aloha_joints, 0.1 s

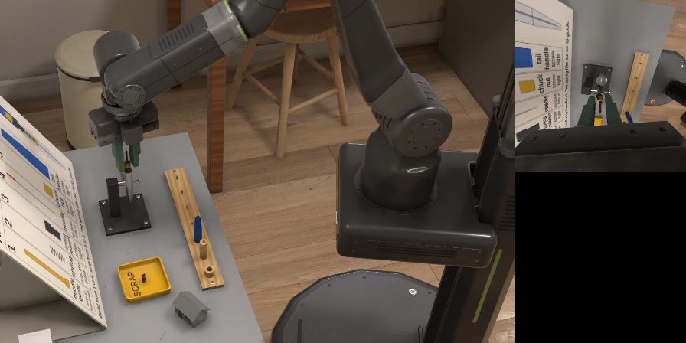R joints -21 37 80 0 63 77, 568 122 939, 0 0 -100, -83 -55 0, 17. Torso joints 419. Camera 308 1238 1991, 2 -73 -69, -100 -7 5
[-0.362, 0.648, 1.398, -0.005, 1.095, 1.352, 0.15, 0.419]

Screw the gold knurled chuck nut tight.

[-0.362, 0.646, 1.400, -0.005, 1.094, 0.888, 0.15, 0.419]
